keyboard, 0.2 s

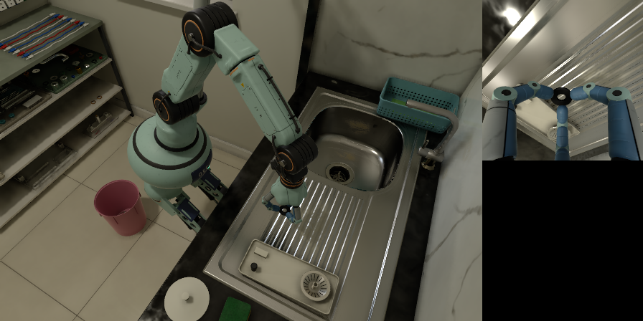R 122 798 474, 0 100 -1, 99 0 -11, 27, tips 0 -24 132, 18 11 132, -18 10 132. Base. Camera 1714, -1 77 64, 100 1 0

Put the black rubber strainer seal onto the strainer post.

> d30 w35 q4 x15 thumb 0 1 -1 index 0 -1 -1
